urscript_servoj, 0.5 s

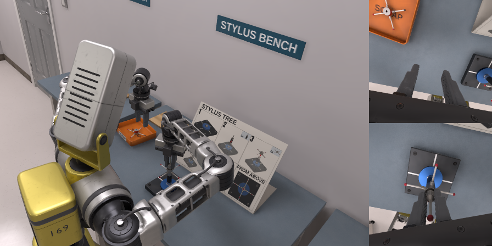R joints 99 -1 -92 87 -81 88 -129, 377 89 140, 0 0 -100, 60 -80 0, 15. L joints 101 72 -84 112 -80 104 53, 381 330 196, 0 0 -100, 19 -98 0, 42. Torso joints 405. Base. Camera -114 -633 927, 50 66 -56, 82 -56 7
servoj([1.7242, -0.0115, -1.6040, 1.5226, -1.4202, 1.5387, -2.2577]) # right
rq_move(220) # right
servoj([1.7713, 1.2562, -1.4739, 1.9550, -1.4023, 1.8124, 0.9172]) # left
rq_move(158) # left
set_torso([0.405])
set_base([0.000, 0.000, 0.0000])

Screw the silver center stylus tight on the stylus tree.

servoj([1.7595, -0.0180, -1.6451, 1.5189, -1.3840, 1.5049, -1.1883]) # right
rq_move(255) # right
